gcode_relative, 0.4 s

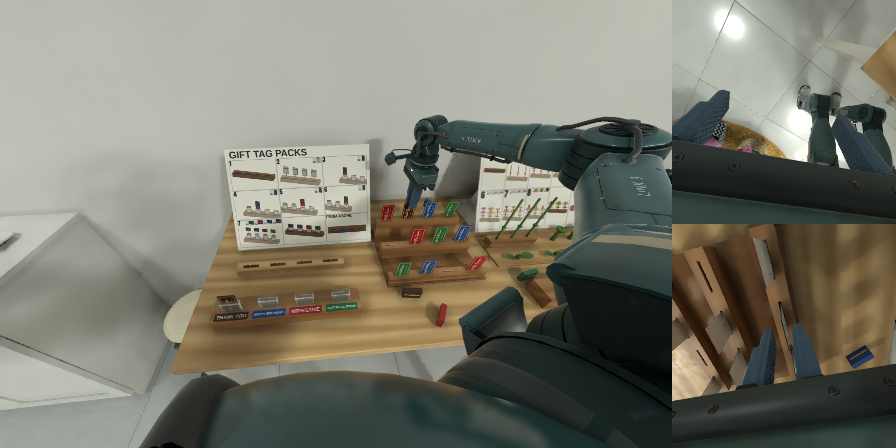R 477 -496 135, 0 0 -100, 92 -38 0, 19. L 352 378 213, 0 0 -100, 0 -100 0, 110. Base. Head -28 42. Camera 103 -39 535, 65 -35 -67, -47 -88 0

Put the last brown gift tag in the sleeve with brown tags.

T1 G91 G1 X-0.6 Y-0.1 Z-9.6
